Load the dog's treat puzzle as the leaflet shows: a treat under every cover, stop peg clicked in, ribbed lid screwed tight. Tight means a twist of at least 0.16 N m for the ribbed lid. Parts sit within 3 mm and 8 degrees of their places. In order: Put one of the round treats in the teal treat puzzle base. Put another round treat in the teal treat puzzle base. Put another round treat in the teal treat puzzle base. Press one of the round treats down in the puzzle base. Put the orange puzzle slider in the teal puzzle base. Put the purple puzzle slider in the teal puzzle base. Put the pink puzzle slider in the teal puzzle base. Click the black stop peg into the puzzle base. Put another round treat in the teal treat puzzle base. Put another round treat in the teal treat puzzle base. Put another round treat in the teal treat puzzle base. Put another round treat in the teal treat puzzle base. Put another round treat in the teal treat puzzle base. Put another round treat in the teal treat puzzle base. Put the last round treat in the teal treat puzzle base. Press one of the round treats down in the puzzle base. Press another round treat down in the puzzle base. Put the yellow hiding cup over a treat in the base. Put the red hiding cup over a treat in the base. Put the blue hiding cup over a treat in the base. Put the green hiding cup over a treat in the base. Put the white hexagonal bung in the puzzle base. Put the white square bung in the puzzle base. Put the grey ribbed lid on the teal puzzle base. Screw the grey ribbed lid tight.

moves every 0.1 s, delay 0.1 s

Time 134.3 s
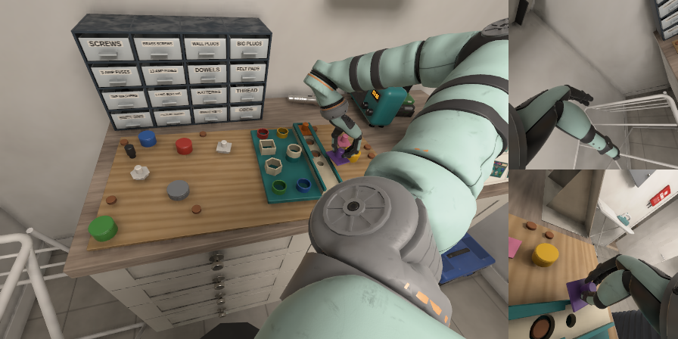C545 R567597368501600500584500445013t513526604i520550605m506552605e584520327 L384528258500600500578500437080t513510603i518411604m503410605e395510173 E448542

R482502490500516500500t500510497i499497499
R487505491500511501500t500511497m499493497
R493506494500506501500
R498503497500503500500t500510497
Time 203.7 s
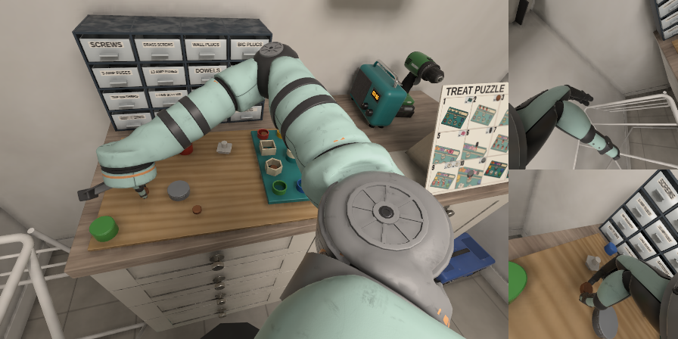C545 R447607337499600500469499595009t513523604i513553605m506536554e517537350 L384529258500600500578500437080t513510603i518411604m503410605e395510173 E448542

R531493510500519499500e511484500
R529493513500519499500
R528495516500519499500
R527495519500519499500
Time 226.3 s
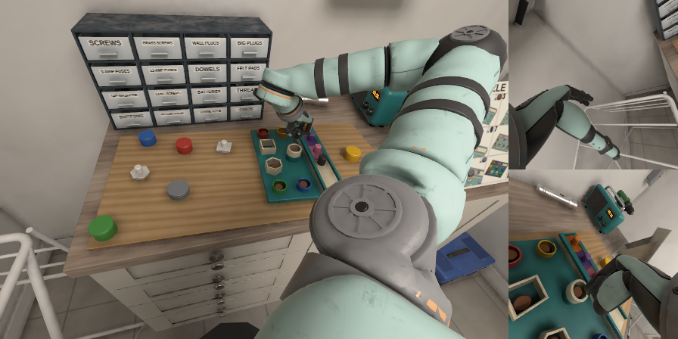C545 R537596377500600500589500546000t518537567i515540604m505536563e578525334 L384528258500600500578500437080t513510603i518411604m503410605e395510173 E448542

R473503507
R467508508
R466513507
R473514505i500501500
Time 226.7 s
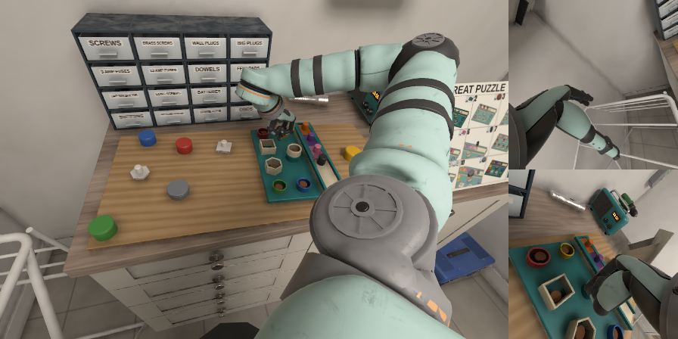C545 R524600380500600500589500546000t518537567i515540604m505536563e568531343 L384528258500600500578500437080t513510603i518411604m503410605e395510173 E448542

R483512502
R492512500
R498514499
R500513499i500501500
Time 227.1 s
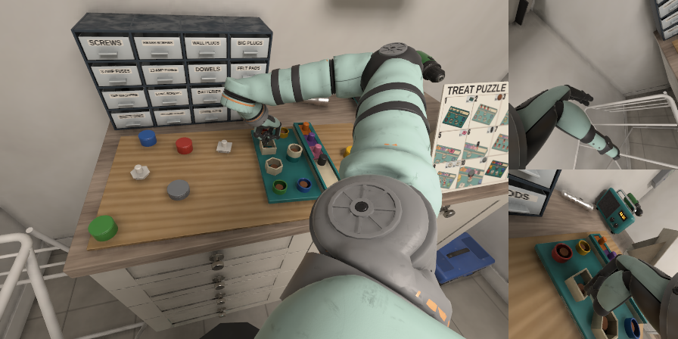C545 R519606381500600500589500546000t517537567i515539604m505536563e563535346 L384528258499600500578500437080t513510603i518411604m503410605e395510173 E448542

R500508499
Ri500501500
R500500499i500501500
R502500501
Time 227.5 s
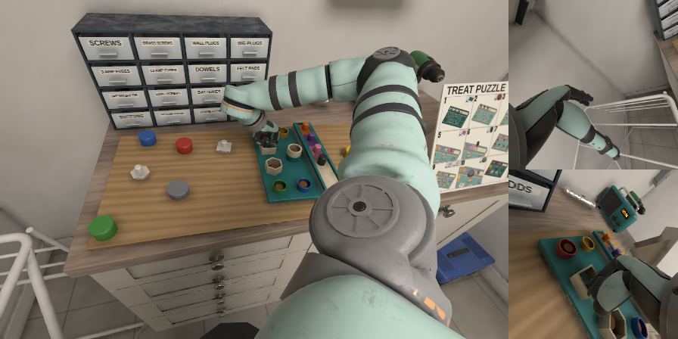C545 R518609382500600500589500546000t517537567i515538604m505536563e562537347 L384528258500600500578500437080t513510603i518411604m503410605e395510173 E448542

R504500505
R505500506
Ri499502501
R502497500i499503501
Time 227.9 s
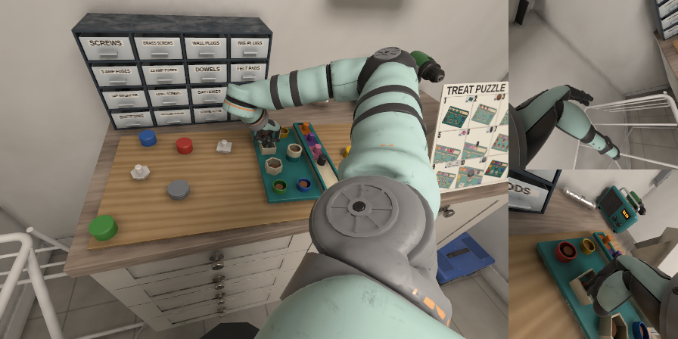C545 R520609384500600500589500546000t517537567i515537603m505536563e562537347 L384528258500600500578500437080t513510603i518411604m503410605e395510173 E448542

R501494499i499504501
R500486499i499503501
R500475499i500502501
R500476499
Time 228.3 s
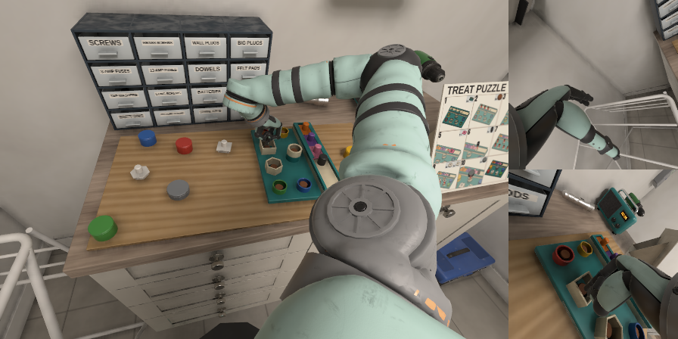C545 R520603383500600500589500546000t517537567i515540604m505536563e564534345 L384528258500600500578500437080t513510603i518411604m503410605e395510173 E448542

R500487498
hold
hold
hold
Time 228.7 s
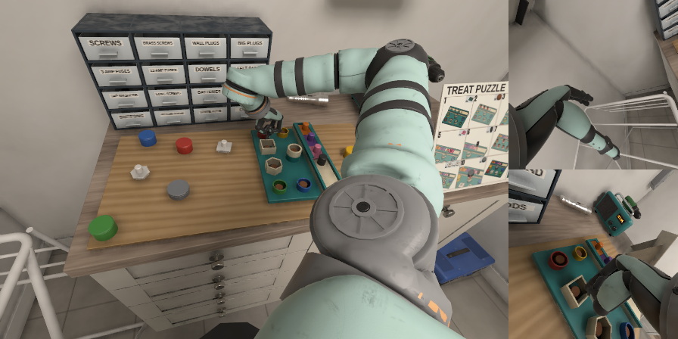C545 R520600384500600500589500546000t517537567i515540605m505536563e564533345 L384528258500600500578500437080t513510603i518411604m503410605e395510173 E448542

R501496494
R503493487
R505496477
R506501469
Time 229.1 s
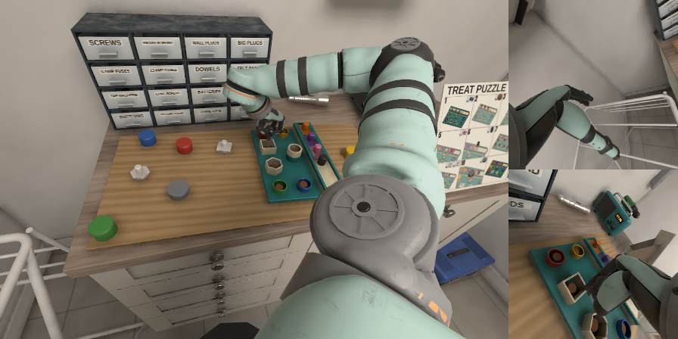C545 R521599378500600501589500546000t517537567i515540605m505536563e566532344 L384528258500600500578500437080t513510603i518411604m503410605e395510173 E448542

R507504466
R507507466499500500500
R505508474
R503509483
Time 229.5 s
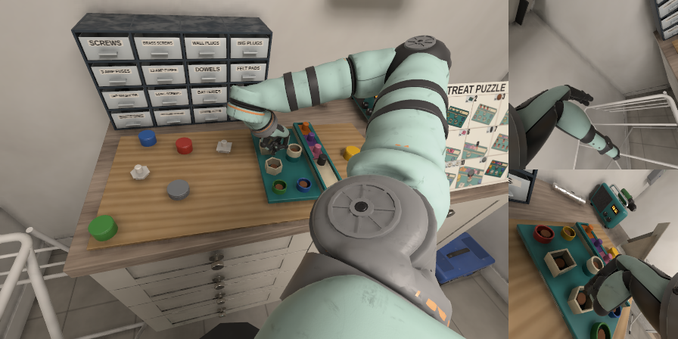C545 R523602365500600500588500547000t517537567i515540605m505536563e570531342 L384528258500600500578500437080t513510603i518411604m503410605e395510173 E448542

R502513491
R501515497
R500511499
R500504499
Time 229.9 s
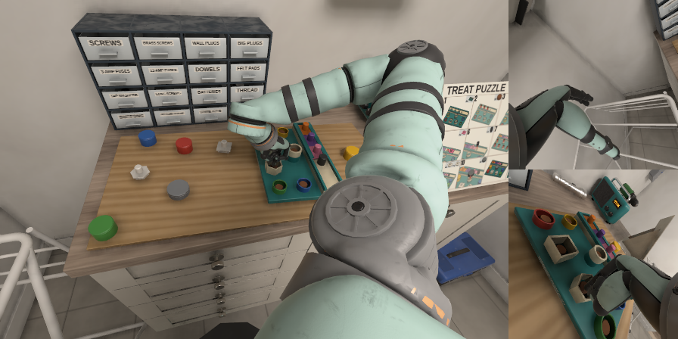C545 R523608363500600500589500547000t517537567i515540605m505537563e568533343 L384528258500600500578500437080t513510603i518411604m503410605e395510173 E448542

hold
R501500499
R500500499
R499500499i499501500
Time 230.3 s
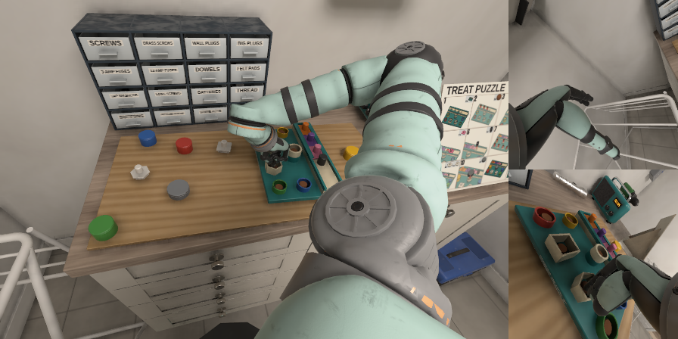C545 R523608363500600500589500546000t517537567i515540604m505536563e568533343 L384528258500600500578500437080t513510603i518411604m503410605e395510173 E448542

hold
hold
R500496499
R500491499i499503501
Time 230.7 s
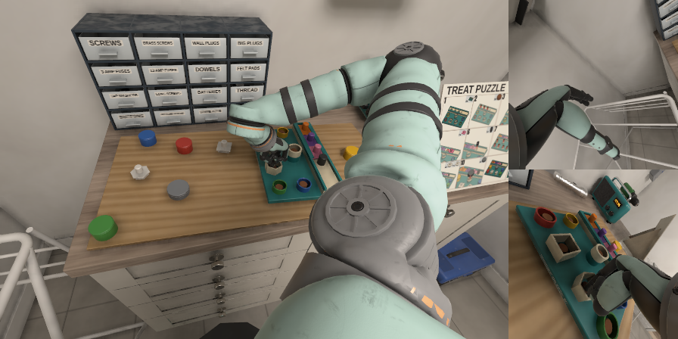C545 R523608363500600500589500547000t517537567i515540604m505537563e568533343 L384528258500600500578500437080t513510603i518411604m503410605e395510173 E448542

R500481499i500501500
R500474499
R501481498i500499500
hold
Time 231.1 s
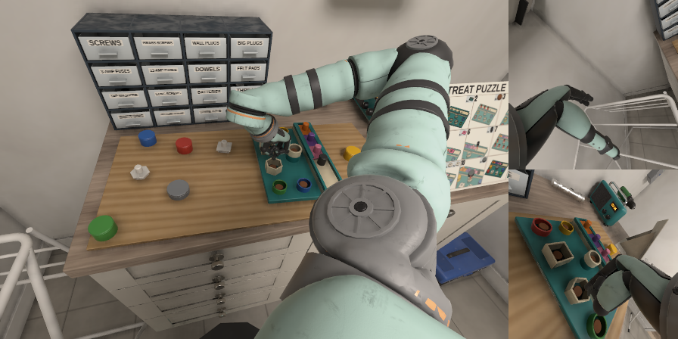C545 R523600363500600500588500547000t517537567i514541604m505536563e570530341 L384528258500600500578500437080t513510603i518411604m503410605e395510173 E448542

hold
hold
hold
R501496505
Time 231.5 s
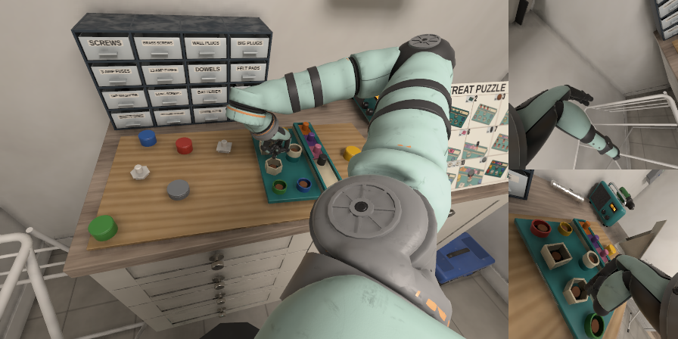C545 R523600363500600500589500547000t517537567i514540605m505537563e570530341 L384528258500600500578500437080t513510603i518411604m503410605e395510173 E448542

R502494512
R504495524
R506498535
R510501539
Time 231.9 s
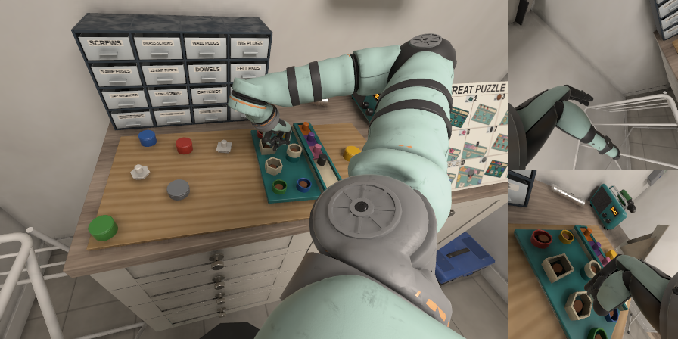C545 R524599372500600499589500546000t517537567i514540605m505536563e570530341 L384528258500600500578500437080t513510603i518411604m503410605e395510173 E448542

R512503539
R512504539
R511504539
R510506538
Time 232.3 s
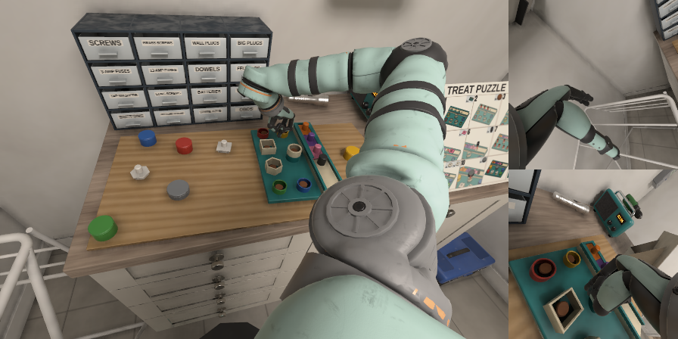C545 R529601392500600499589501546000t517537567i514540605m505537563e568532343 L384528258500600500578500437080t513510603i518411604m503410605e395510173 E448542

R509507536
R506507527
R504508516
R502508507
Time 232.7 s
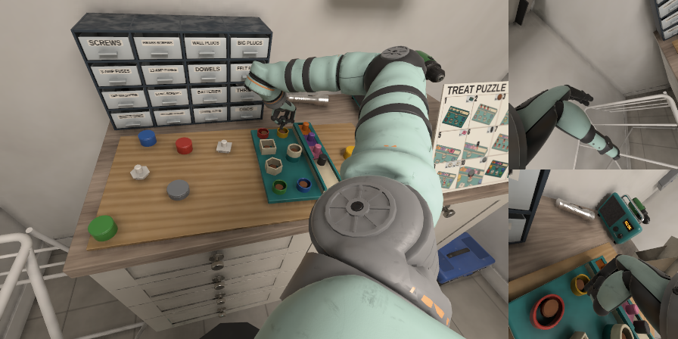C545 R532606404500600499589501546000t517537567i514540605m505536563e564536345 L384528258500600500578500437080t513510603i518411604m503410605e395510173 E448542

R501507501
R500505498
R500503498
hold
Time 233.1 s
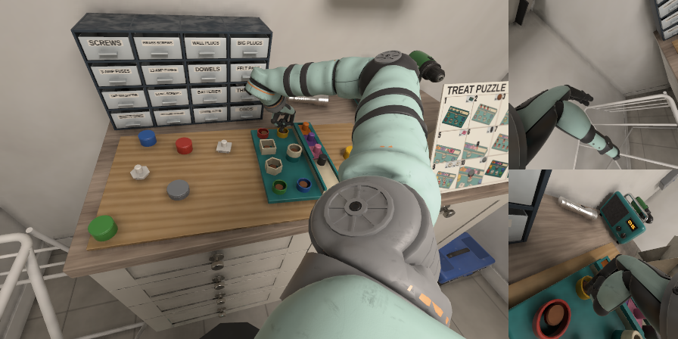C545 R533608405500600500589500546000t517537567i514540604m505536563e563538346 L384528258500600500578500437080t513510603i518411604m503410605e395510173 E448542

hold
R502500498
R503500498i500501500
R502500498
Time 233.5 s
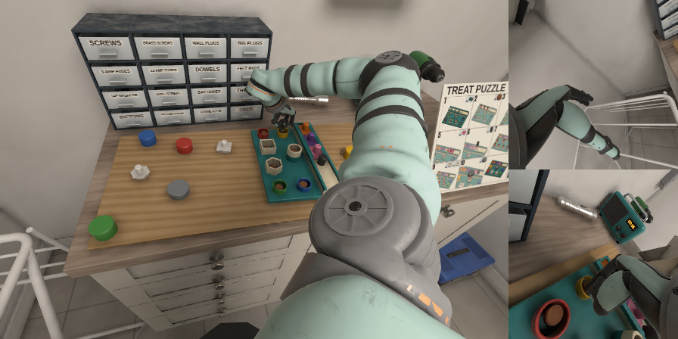C545 R533609405500600500589500546000t517537567i515539604m505536563e564538346 L384528258500600500578500437080t513510603i518411604m503410605e395510173 E448542

R502499498
R501496499
R500491499
R500483499
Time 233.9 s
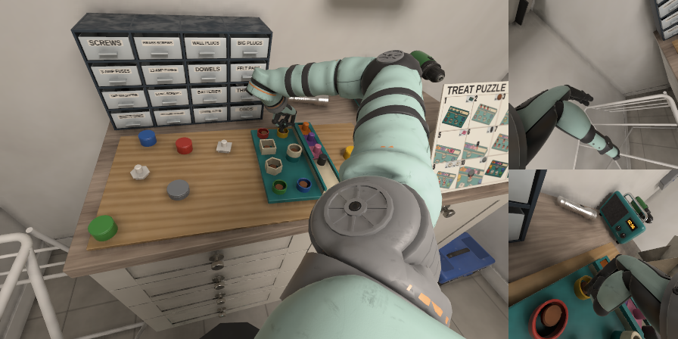C545 R533607404500600500588500547000t517537567i515538604m505537563e564537345 L384528258500600500578500437080t513510603i518411604m503410605e395510173 E448542

R500479498i500502501
R500486498i500501501
R500494498
Ri500501500
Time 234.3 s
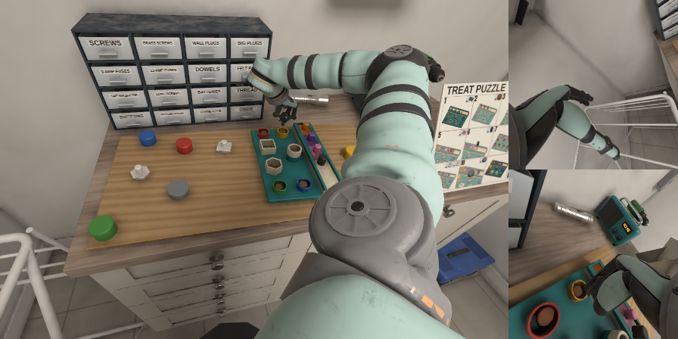C545 R533602404500600500589500546000t517537567i515539604m505537563e565535345 L384528258500600500578500437080t513510603i518411604m503410605e395510173 E448542

hold
R500498498
R501495493500501500500i500499500
R502492486500503500500
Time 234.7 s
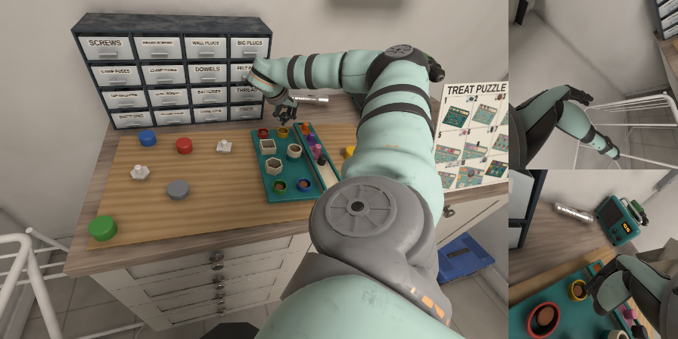C545 R533602404500600500589500546000t517537567i515540604m505537563e565535345 L384528258500600500578500437080t513510603i518411604m503410605e395510173 E448542

R505490474500504500500i500499500
R506490462500505500500i500501500
R508491453500506500500
R509493450500507500500
